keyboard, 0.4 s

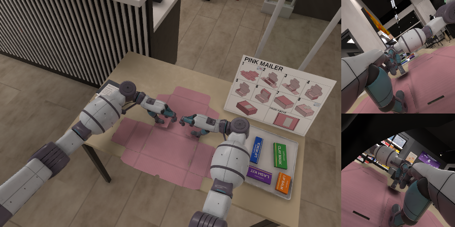R 107 952 558, -58 79 22, -73 -62 29, 31, tips 25 22 135, 25 93 136, 9 54 93. L 19 953 594, 57 79 -23, -74 61 29, 31, tips 25 -22 135, 24 -93 135, 8 -54 93. Base. Camera 993, 2 83 56, 100 -3 0

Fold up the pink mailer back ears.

R> r1 x1 thumb -1 0 -2 L> r1 x1 thumb 0 -1 -1
